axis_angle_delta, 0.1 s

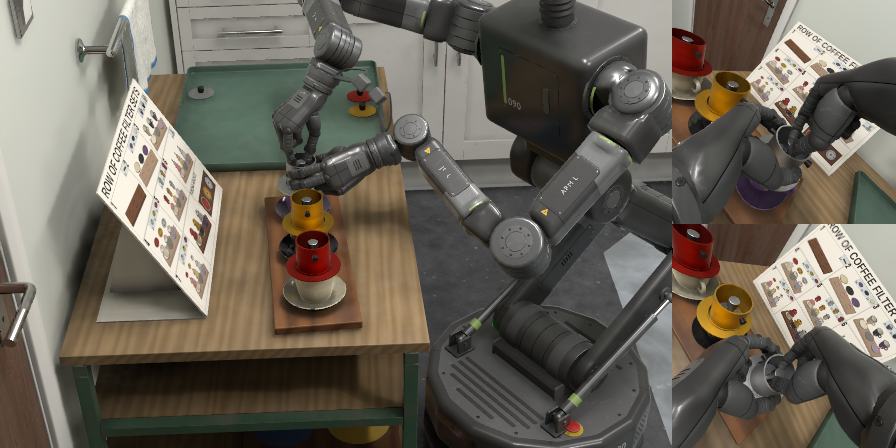R 504 -201 143, -1 0 -100, 100 0 -1, 4, tips 16 33 124, 16 58 125, 7 45 63, -10 43 56, -22 42 51. L 504 -198 121, 40 -82 -41, -90 -44 0, 50, tips 15 -13 124, 24 -77 125, 6 -78 125, -10 -43 56, -22 -42 51. Base. Camera 1378 1208 1099, -47 -69 -56, -82 57 -2

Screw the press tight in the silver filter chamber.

right position: 0.0 0.1 -0.1; rotation: 0.01 0.01 -1.00 6.5; gripper: 0.0; thumb: 1.0 4.1 -2.3; index: 0.9 -3.8 -2.3; middle: 0.0 0.0 0.0; ring: 0.0 0.0 0.0; little: 0.0 0.0 0.0
left position: 0.0 -0.1 0.0; rotation: -0.71 -0.47 -0.52 0.1; gripper: 3.5; thumb: 0.2 -3.1 -0.7; index: -0.2 1.5 -0.2; middle: -0.1 1.4 -0.3; ring: 0.0 0.0 0.0; little: 0.0 0.0 0.0
base: 0.0 0.0 0.0
